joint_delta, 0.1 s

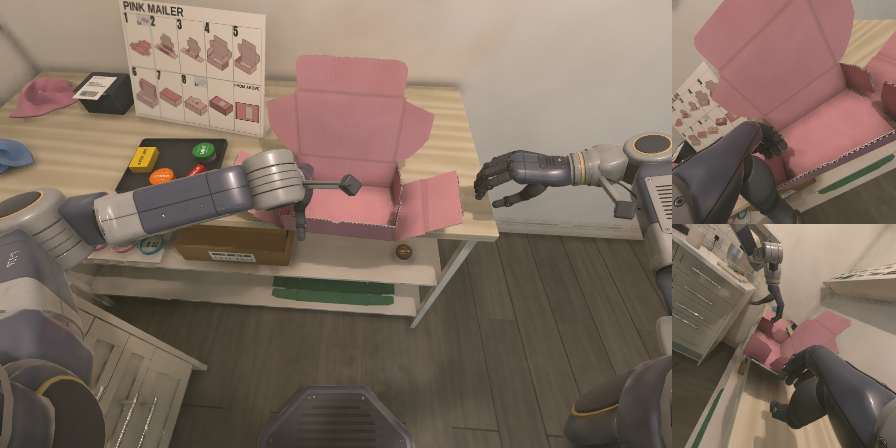R joints 63 61 -64 57 115 -92 -87, 508 -316 107, 10 42 -90, 21 87 44, 31, tips 15 23 125, 21 70 125, 4 70 125, -13 70 121, -28 73 109. L joints 31 71 -90 107 35 -84 74, 494 63 98, 3 0 -100, -100 3 -3, 96, tips 15 36 106, 21 -83 125, 4 -80 125, -12 -82 122, -27 -98 105. Torso joints 586. Base. Head 0 55. Camera 106 -1 596, 57 0 -82, 0 -100 0

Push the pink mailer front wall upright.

R500501500500500500501499t500500499i500500500m500500500r500500500l500500500 L508491469500505545476500t500490507i500503500m500504500r500504500l500512503 B500500500
